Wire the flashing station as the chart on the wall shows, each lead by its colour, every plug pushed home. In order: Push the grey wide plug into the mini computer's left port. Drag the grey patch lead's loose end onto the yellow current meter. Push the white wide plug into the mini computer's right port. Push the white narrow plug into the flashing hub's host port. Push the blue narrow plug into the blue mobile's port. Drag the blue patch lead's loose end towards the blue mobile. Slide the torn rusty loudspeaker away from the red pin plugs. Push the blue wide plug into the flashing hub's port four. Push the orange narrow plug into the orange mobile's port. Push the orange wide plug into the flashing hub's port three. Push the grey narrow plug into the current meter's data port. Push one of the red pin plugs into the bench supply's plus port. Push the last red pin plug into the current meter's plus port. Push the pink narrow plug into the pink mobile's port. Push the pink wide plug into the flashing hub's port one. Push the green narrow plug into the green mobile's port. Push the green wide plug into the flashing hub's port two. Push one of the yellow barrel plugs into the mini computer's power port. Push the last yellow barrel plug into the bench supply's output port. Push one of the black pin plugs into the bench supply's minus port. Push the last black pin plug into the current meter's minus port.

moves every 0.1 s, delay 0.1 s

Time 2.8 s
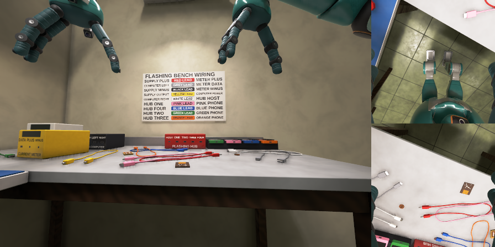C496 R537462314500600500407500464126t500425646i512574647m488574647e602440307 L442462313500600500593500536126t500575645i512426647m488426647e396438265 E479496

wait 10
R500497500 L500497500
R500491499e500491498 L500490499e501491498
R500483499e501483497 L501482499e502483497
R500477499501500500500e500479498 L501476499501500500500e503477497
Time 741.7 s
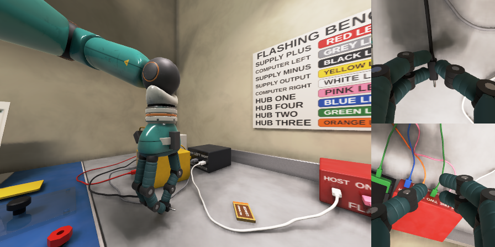C500 R585491275501600508405499533012t500485646i512514647m488514647e620448206 L488534310500600500561500579004t500510645i512489646m488490647e422444328 E536500

R468494530513487498500t500505500i500495500m500494500 L478486513500494500500
R470494529513486498500t500505500i500495500m500494500 L479490512500490501500
R471493527513486498500t500505500i500495500m500495500 L479494512500487501500
R471494528513487498500t500501500i500499500m500498500e492499518 L480497512500484500500
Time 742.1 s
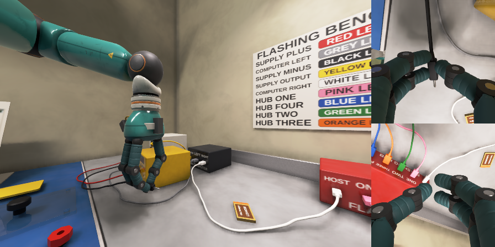C500 R570487289501596529400498510000t500492646i512508647m488507647e616448218 L478528316500600500550500587004t500510645i512489646m488490647e405447320 E536500

R468497530513487499500t500504498i500496498m500496498e491500520 L480499511500482500500
R464501531512487501500t500509496i500493497m500492497e491505523 L481500511500482501500
R462506530512488503500t500513494i500490496m500489495e490511524 L481500512500482501500
R463507529512488503500e492515522 L481499512501482500500
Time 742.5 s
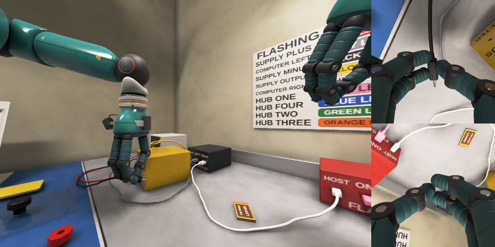C500 R557486301495590544400499492000t500495645i512505646m488504646e613448226 L470527321500600500528500596004t500510645i512489646m488490647e398450315 E536500

R464508528512487504500e492515520 L480499511501482500500
R465511529512487504500i500493497 L484502510500483501500
R465511531512488504500t500510495 L489504510499483501500
R464509531512487504500 L492505509499482501500
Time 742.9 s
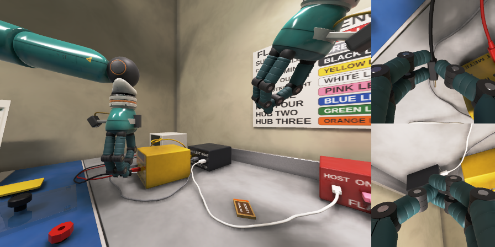C500 R540488315481580557404497473000t500497644i512503645m488503646e609454236 L462526326499600500501500600004t500510645i512490646m488490647e391452309 E536500

R464509530512487504500 L492507507499482501500
R464509529511488504500 L493507507499482501500
R464511529511488504500 L493506507499483501500
R467511528509490503500e481517519 L495505507499486501500
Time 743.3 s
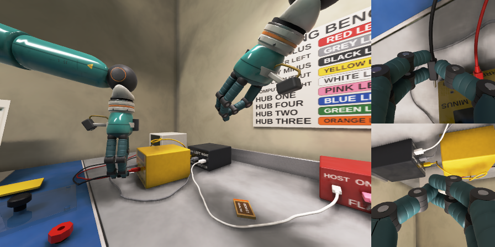C500 R524492328465568564411498455000t500497644i512503645m488503646e602463245 L459528329498600498474502597004t500510644i512490646m488490647e390453308 E536500

R471511526506493502500 L499504507499489500500
R474511523504496501500 L504503506500494500500
R477514519502497501500 L507503505500498500500
R478513519 L507501504
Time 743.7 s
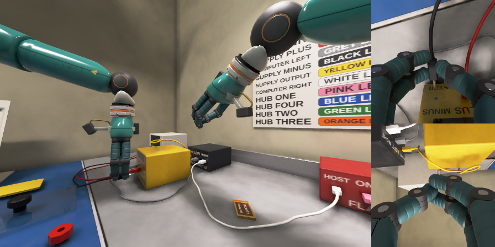C500 R509498341455561566417500444000t500497644i512503645m488503646e591471255 L459531332498600497458502591004t500510644i512490646m488490647e392452311 E536500

R479513520501498501500 L506500503
R477514520502497501500 L504500502
R477515518502497501500
R480514515
